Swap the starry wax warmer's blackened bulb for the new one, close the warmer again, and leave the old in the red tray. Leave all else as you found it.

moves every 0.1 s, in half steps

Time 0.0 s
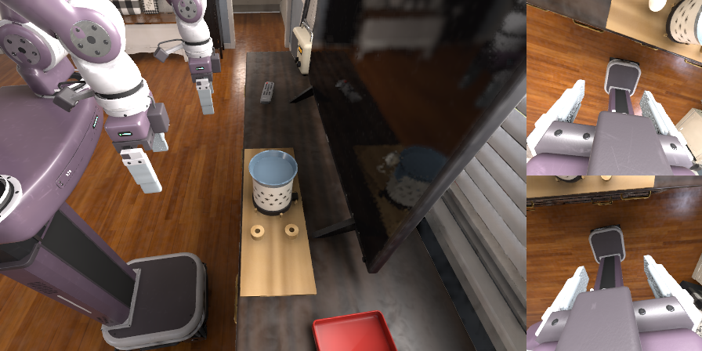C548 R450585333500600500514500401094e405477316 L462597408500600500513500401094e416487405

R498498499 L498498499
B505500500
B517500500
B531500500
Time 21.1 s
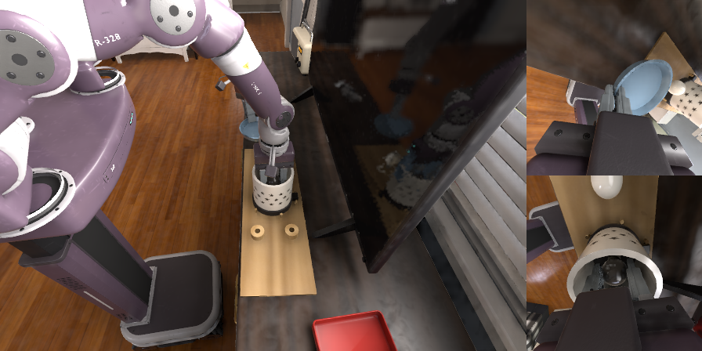C548 R506635366500600500598500519039e468522345 L489638442517591462537458417007e451525445

R499498496500388500500
R499498496500388500500
R499498496500386500497
R499498496500386500497
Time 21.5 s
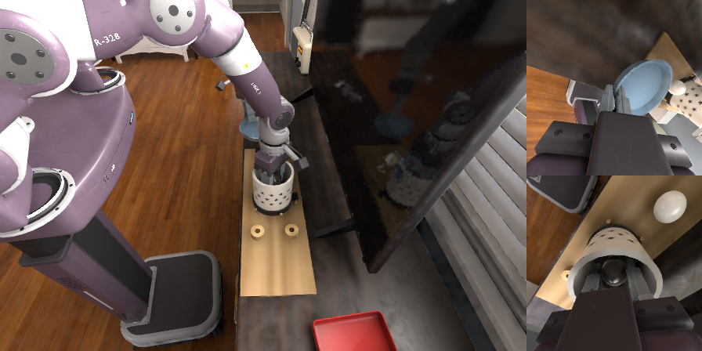C548 R506635366500600500552500585039e468522345 L489638442517591462537458417007e451525445

R499498498500386500500
R499498498500396500500
R499498498501434498500
R499498498501476498497
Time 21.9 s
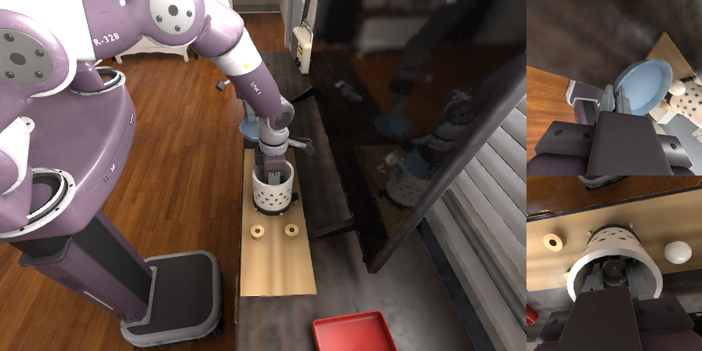C548 R506635366500600500494500600039e468522345 L489638442517591462537459417007e451525445

R499498498500496500500
R499498498500500500497
R499498498500500500514
R499498498500500500512
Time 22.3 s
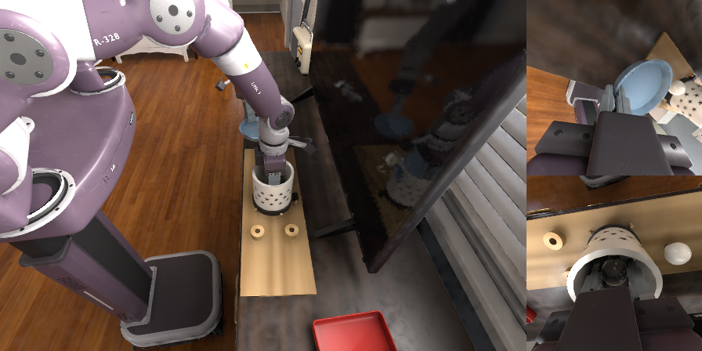C548 R506635366500600500494500600053e468522345 L489638442517591462537459417007e451525445

hold
hold
R497498497500508500500
R497498497500546500500
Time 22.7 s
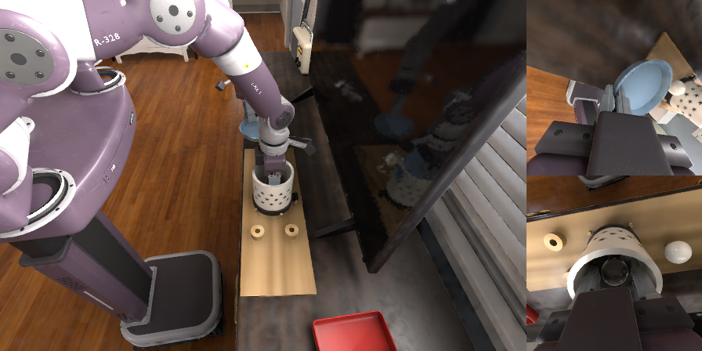C548 R506635366500600500500500600051e468522345 L489638442517591462537459417007e451525445

R497498497500588500500
R499498498501610498500
R499498498501614498500
R499498498500612500500
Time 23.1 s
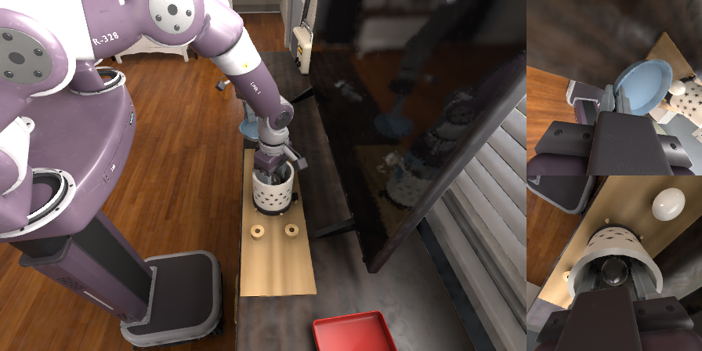C548 R506635366501600500571500570051e468522345 L489638442517591462537459417007e451525445

R499500498500612500500
R499500498500614500500
R499498498502614501500
R499498498502612501500
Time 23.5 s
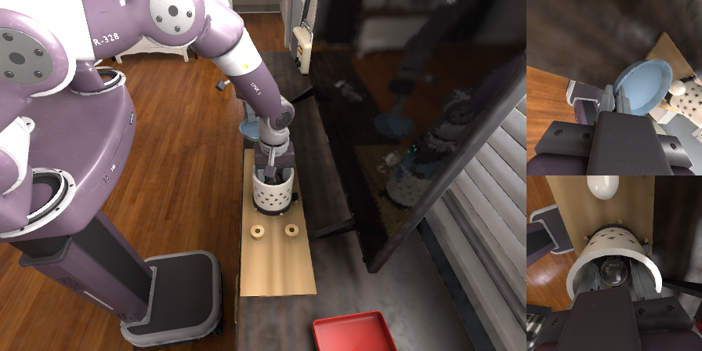C548 R506635366500600500600500494051e468522345 L489638442517591462537458417007e451525445

R497498497500612500500
R497500497500614500500
R497500497500614500500
R497500497500612500500
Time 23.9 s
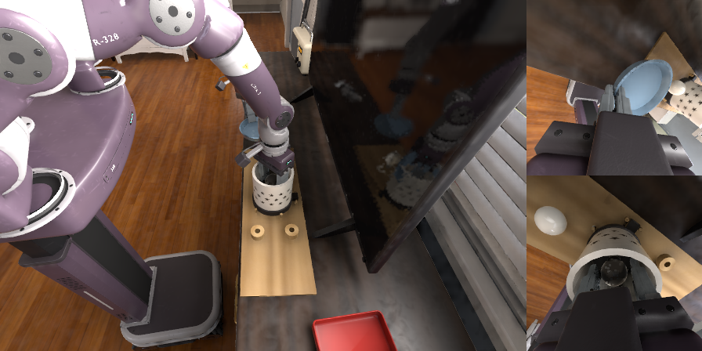C548 R506635366500600500563500422051e468522345 L489638442517591462537458417007e451525445

R499498498500612500500
R499498498502614501500
R497498497502614501500
R497500497500612500500
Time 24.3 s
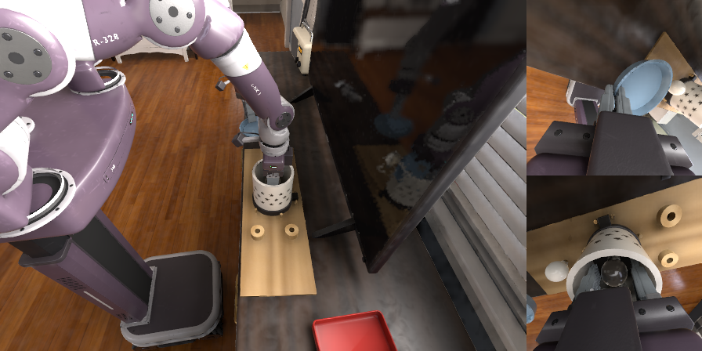C548 R506635365500600500484500401051e468522345 L489638442517591462537459417007e451525445

R497500497500612500500
R496498499500612500500
R498496499501614498500
R499496498501614498500
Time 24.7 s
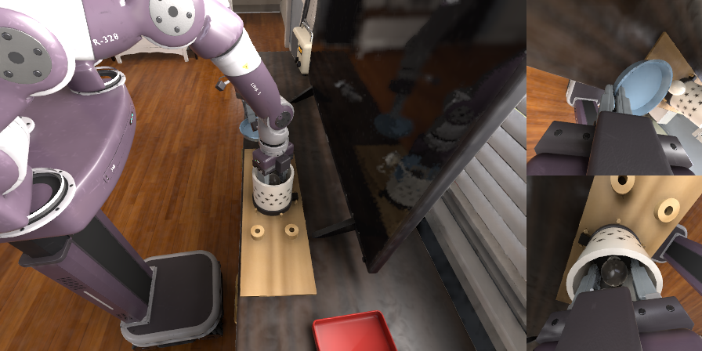C548 R505635366500600500416500445051e468522345 L489638442517591462537459417007e451525445

R499498496502612501500
R499498498502612501500
R499498498500612500500
R498496499500612500500
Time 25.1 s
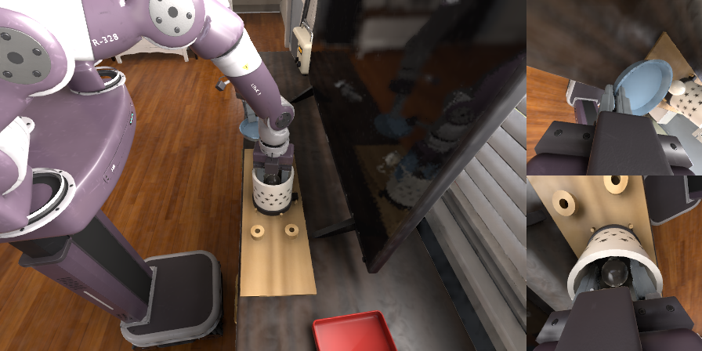C548 R505635365500600500403500525051e468522345 L489638442517591462537459417007e451525445

R498498499500606500500
R499498498501568498500
R499498498
hold
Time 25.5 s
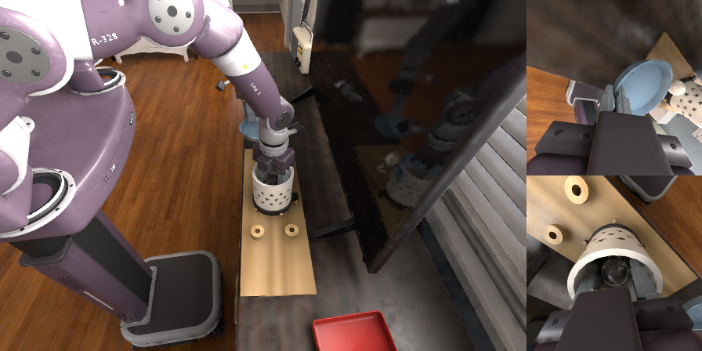C548 R506635366500600500421500561051e468522345 L489638442517591462537458417007e451525445

R499498498500500500497
hold
hold
R499498498500500500497
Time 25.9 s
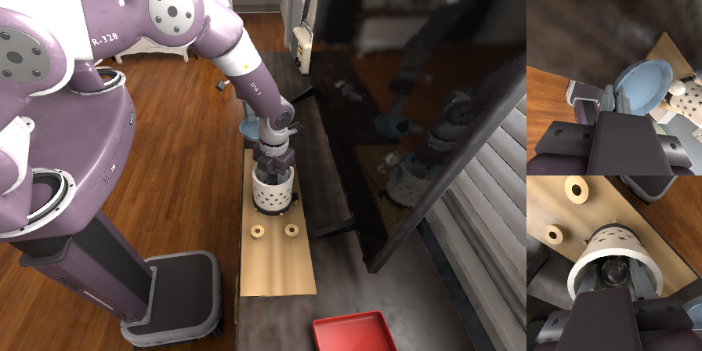C548 R506635366500600500421500561045e468522345 L489638442517591462537459417007e451525445

hold
R499498498500500500497
hold
R497498497500500500497
